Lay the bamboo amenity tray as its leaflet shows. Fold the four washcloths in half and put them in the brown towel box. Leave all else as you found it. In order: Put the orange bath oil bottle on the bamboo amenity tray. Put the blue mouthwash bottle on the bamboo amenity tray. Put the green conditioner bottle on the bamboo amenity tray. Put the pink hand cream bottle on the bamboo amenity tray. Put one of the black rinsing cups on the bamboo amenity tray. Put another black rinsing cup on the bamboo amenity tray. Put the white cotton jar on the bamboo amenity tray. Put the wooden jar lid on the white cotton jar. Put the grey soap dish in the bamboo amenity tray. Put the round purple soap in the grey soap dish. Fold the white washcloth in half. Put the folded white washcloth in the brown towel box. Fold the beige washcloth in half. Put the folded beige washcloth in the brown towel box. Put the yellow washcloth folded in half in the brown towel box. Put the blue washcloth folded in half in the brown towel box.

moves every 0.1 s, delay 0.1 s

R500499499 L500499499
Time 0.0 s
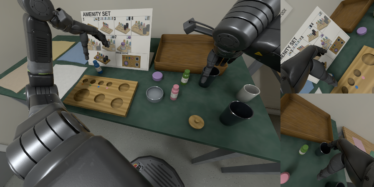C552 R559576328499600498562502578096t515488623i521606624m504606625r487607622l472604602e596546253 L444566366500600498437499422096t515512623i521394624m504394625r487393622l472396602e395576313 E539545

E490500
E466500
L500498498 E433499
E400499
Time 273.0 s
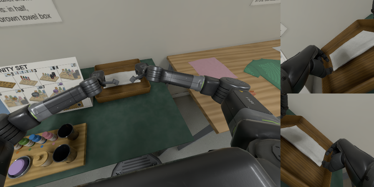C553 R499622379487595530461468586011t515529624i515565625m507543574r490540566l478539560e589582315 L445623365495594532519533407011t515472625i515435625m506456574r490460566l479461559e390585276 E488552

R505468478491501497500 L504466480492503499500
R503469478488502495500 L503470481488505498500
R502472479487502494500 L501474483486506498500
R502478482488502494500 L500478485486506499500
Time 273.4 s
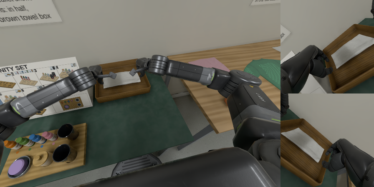C553 R502609370491598520461478590011t515528624i515565625m507543574r490540566l478539560e591575317 L447610358497597523515524404011t515472625i515435625m506456574r490460566l479461559e387578277 E488552

R503483485489502495500 L501482487488505499500
R503486487490502496500 L501484489490504499500
R503488489492501497500 L501488491491503499500
R502491490493501497500 L500490492493503499500
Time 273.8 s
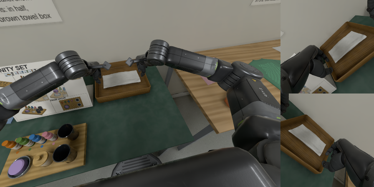C553 R503602363498600505463495593011t515528624i515565625m507543574r490540566l478539560e589569320 L447603351500600507508507401011t515472625i515435625m506456574r490460566l479461559e386571278 E488552

R502493493495501498500 L501493493495503499500
R501496496 L500496496
hold
hold
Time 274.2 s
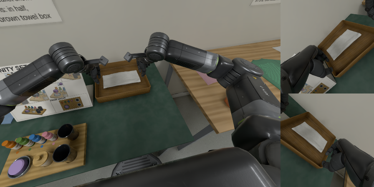C553 R504600359501600497464503593011t515528624i515565625m507543574r490540566l478539560e588567321 L447600349501600499505499400011t515472625i515435625m506456574r490460566l479461559e386569279 E488552

hold
B500501500
B499504501
B498509501
B498515502
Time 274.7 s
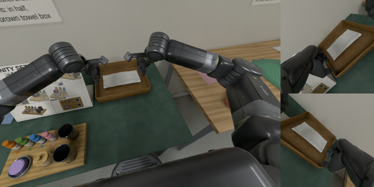C553 R504600359501600497464503593011t515528624i515565625m507543574r490540566l478539560e587567321 L447600349501600499505499400011t515472625i515435625m506456574r490460566l479461559e385569278 E488552

B497520503
B496525504
B495530504
B494534504
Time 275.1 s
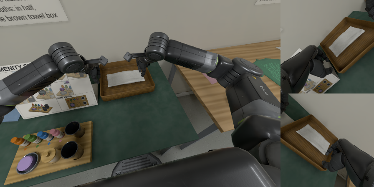C553 R504600359501600497464503593011t515528624i515565625m507543574r490540566l478539560e587567321 L447600349501600499505499400011t515472625i515435625m506456574r490460566l479461559e385569278 E488552

B493538505
B493542506
B492546507
B491550507
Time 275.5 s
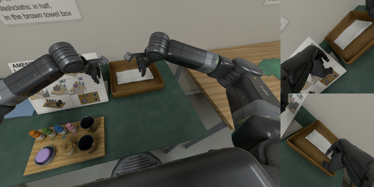C553 R504599359501600497464503593011t515528624i515565625m507543574r490540566l478539560e587567321 L447600349501600499505499400011t515472625i515435625m506456574r490460566l479461559e385569279 E488552

B490554508
B490557508
B490560508
B489562508
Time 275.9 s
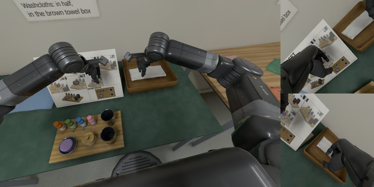C553 R504599359501600497464503593011t515528624i515565625m507543574r490540566l478539560e587567321 L447600349501600499505499400011t515472625i515435625m506456574r490460566l479461559e385569279 E488552

B489564509
B488565509
B488568510
B488568510
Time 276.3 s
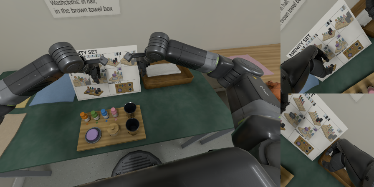C553 R504600359501600497464503593011t515528624i515565625m507543574r490540566l478539560e588567321 L447600349501600499505499400011t515472625i515435625m506456574r490460566l479461559e386569278 E488552

B488569510
B488570510
B488571510
B488569509
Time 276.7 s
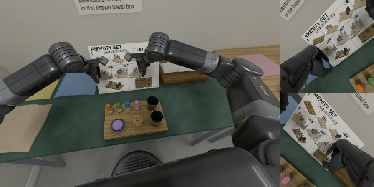C553 R504599359501600497464503593011t515528624i515565625m507543574r490540566l478539560e587567321 L447600349501600499505499400011t515472625i515435625m506456574r490460566l479461559e385569279 E488552

B488568509
B487568510
B488565509
B489563509
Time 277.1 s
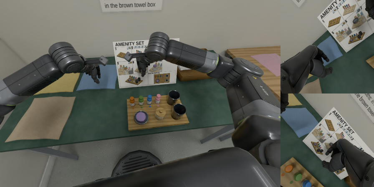C553 R504599359501600497464503593011t515528624i515565625m507543574r490540566l478539560e585567320 L447600349501600499505499400011t515472625i515435625m506456574r490460566l479461559e383569277 E488552

B489563509
B489560508
B490556508
B491554508
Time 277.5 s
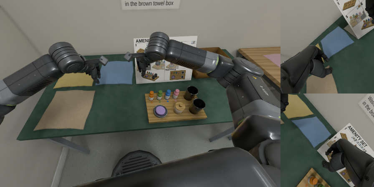C553 R504599360501600497464503593011t515528624i515565625m507543574r490540566l478539560e588567321 L447600349501600499505499400011t515472625i515435625m506456574r490460566l479461559e386569279 E488552

B492550507
B492546506
B492542506
B493539505
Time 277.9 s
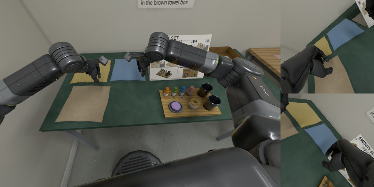C553 R504599360501600498464503593011t515528624i515565625m507543574r490540566l478539560e588567321 L447600349501600499505499400011t515472625i515435625m506456574r490460566l479461559e386569279 E488552

B494535505
B495530504
B496525504
B497520503
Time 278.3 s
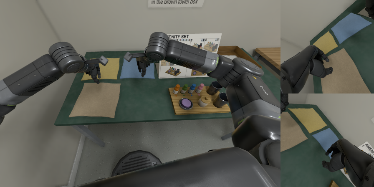C553 R504599360501600498464503593011t515528624i515565625m507543574r490540566l478539560e588567321 L447600349501600499505499400011t515472625i515435625m506456574r490460566l479461559e386569279 E488552

B498515502
B498510501
B499505501
hold
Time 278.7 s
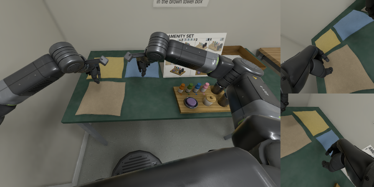C553 R504599360501600497464503593011t515528624i515565625m507543574r490540566l478539560e588567321 L448600349501600499505499400011t515472625i515435625m506456574r490460566l479461559e386569279 E488552

hold
hold
hold
hold
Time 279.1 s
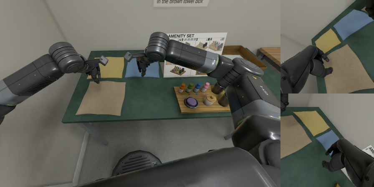C553 R504600360501600497464503593011t515528624i515565625m507543574r490540566l478539560e588567321 L447600349501600499505499400011t515472625i515435625m506456574r490460566l479461559e386569279 E488552

R492502498500502500500t500496500i500504500 L492502501500501500500t500502499i500497500
R485506497500503500500 L485506503500503500500t500504499i500495500
R477511496500504500500 L477511504500505500500i500496500
R473513495500505500500 L473514504500506500500t500503500
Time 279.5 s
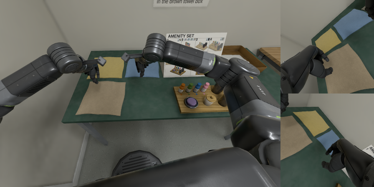C553 R501601359501600497466503594015t515526624i515568625m507543575r490540566l478539560e585567322 L444602350501600499503499400013t515473624i515433625m506456574r490460566l479461559e384570277 E488552

R470518494500507500500 L470518505500506500500
R469522494501507500500 L469522506500506500500
R469525494501507500500 L469525506500507500500
R470526494501506500500 L471526506501507500500
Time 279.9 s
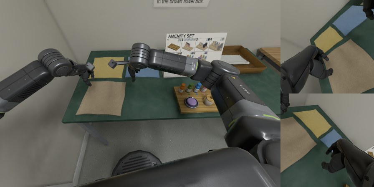C553 R490608357501600497474503597016t515525624i515569625m507544575r490540566l478539560e573572325 L433609352501600498495498400017t515476624i515431625m506456574r490460566l479461559e379572270 E488552

R471528494500506500500e468513501 L473528505501506500500
R473530495500505500500e470513499 L476530504500505500500
R478532497500504501500e475515496 L479531504500504500500
R483533498501503501500e480515495 L483531504500503500500
